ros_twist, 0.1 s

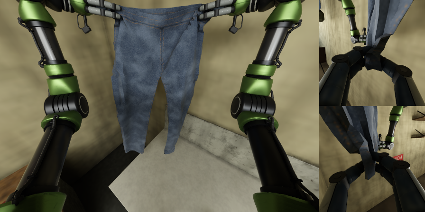R 645 -158 1070, 9 98 -17, -100 9 0, 0, tips 0 -8 145, 12 4 147, -12 4 147. L 644 154 1071, 8 -98 -17, 100 8 -1, 0, tips 0 5 145, 12 -7 147, -12 -7 148. Base. Head 0 36. Camera 126 -1 1021, 81 0 -59, 0 -100 0

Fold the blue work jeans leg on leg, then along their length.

right_twist: {linear: {x: 0.000, y: 0.005, z: 0.000}, angular: {x: 0.00, y: 0.00, z: 0.00}}
right_gripper: {position: 0.000}
right_thumb: {thumb_x: 0.000, thumb_y: 0.000, thumb_z: 0.000}
right_index: {index_x: 0.000, index_y: 0.000, index_z: 0.000}
right_middle: {middle_x: 0.000, middle_y: 0.000, middle_z: 0.000}
left_twist: {linear: {x: 0.000, y: 0.005, z: 0.000}, angular: {x: 0.00, y: 0.00, z: 0.00}}
left_gripper: {position: 0.000}
left_thumb: {thumb_x: 0.000, thumb_y: 0.000, thumb_z: 0.000}
left_index: {index_x: 0.000, index_y: 0.000, index_z: 0.000}
left_middle: {middle_x: 0.000, middle_y: 0.000, middle_z: 0.000}
cmd_vel: {linear: {x: 0.000, y: 0.000}, angular: {z: 0.00}}
head: {pan: 0.00, tilt: 0.00}
